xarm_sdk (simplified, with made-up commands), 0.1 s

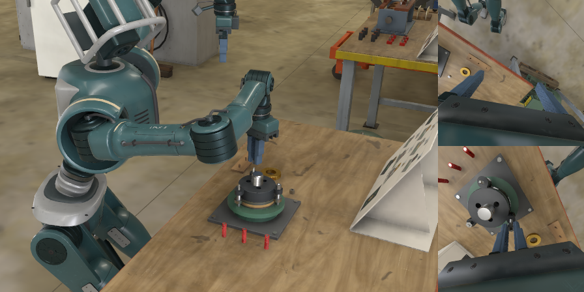R 425 -66 132, 0 0 -100, -72 69 0, 12. L 325 328 295, 0 0 -100, 0 100 0, 110. Base. Camera 371 -1418 822, -3 90 -44, 100 4 2
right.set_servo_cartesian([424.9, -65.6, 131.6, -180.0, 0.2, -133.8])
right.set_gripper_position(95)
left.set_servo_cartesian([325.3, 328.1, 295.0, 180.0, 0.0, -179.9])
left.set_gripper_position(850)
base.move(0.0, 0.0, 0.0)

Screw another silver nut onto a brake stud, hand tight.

right.set_servo_cartesian([423.3, -65.6, 128.5, -180.0, -0.1, -121.8])
right.set_gripper_position(0)
left.set_servo_cartesian([325.5, 328.1, 294.5, 180.0, 0.0, -179.9])
